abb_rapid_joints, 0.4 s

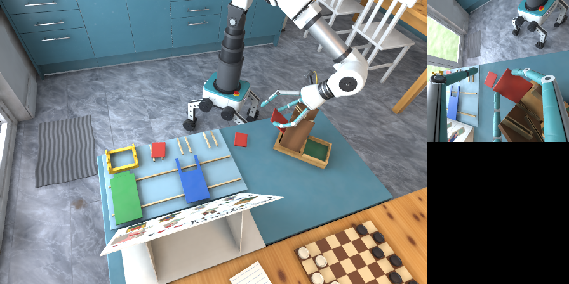R joints -57 126 23 63 123 -98 -17, 407 -654 891, -58 2 -81, 81 14 -57, 80, tips 0 -60 200, 42 20 200, -29 15 200. Torso joints 297. Base. Camera 434 -1396 1572, -21 59 -78, 91 41 7
MoveAbsJ [-56.7,126.2,22.9,63.2,123.1,-97.8,-16.8], vmax, fine, tool0;
g_MoveTo 80.3;
Set_thumb [0.0,-60.4,199.7];
Set_index [41.8,20.3,200.0];
Set_middle [-29.3,14.6,200.0];
Set_torso [297.2];
Set_base [0.0,0.0,0.0];

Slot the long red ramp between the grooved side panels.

MoveAbsJ [-58.4,127.3,23.3,61.4,124.0,-97.6,-14.1], vmax, fine, tool0;
g_MoveTo 65.4;
Set_thumb [0.0,-59.5,199.0];
Set_index [30.2,17.2,199.0];
Set_middle [-18.0,13.9,198.2];
